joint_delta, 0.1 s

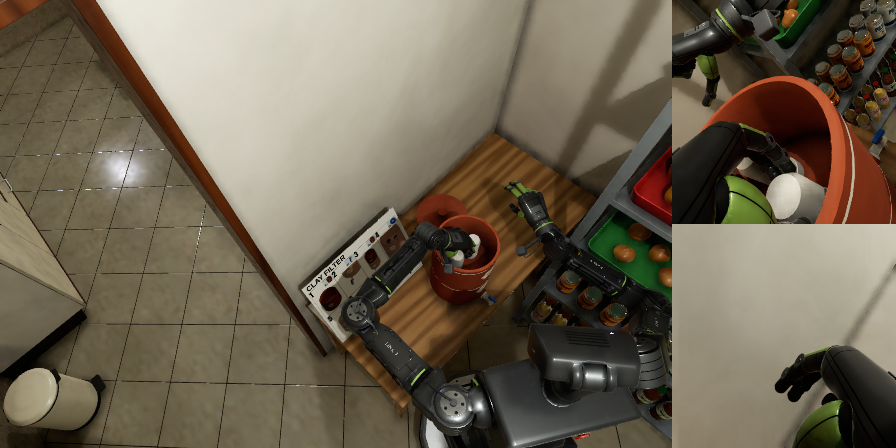R joints 32 42 -40 108 -22 -35 70, 621 -194 318, 81 13 -57, 57 8 82, 55, tips 15 12 125, 24 82 126, 6 82 125, -10 40 66, -21 39 60. L joints 82 32 -81 91 100 -62 -29, 485 28 278, 0 1 -100, -11 99 1, 39, tips 18 -20 125, 24 -73 125, 7 -74 125, -10 -41 58, -21 -40 52. Torso joints 472. Base. Camera -49 363 1645, 48 1 -88, -21 -97 -13

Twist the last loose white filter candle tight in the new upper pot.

R504501498500506498498501t500499500i500500500m500499500l500500500 L482425550352611335180485t497483496i499507499m500508498r500499499l500499500 T498 B500500500
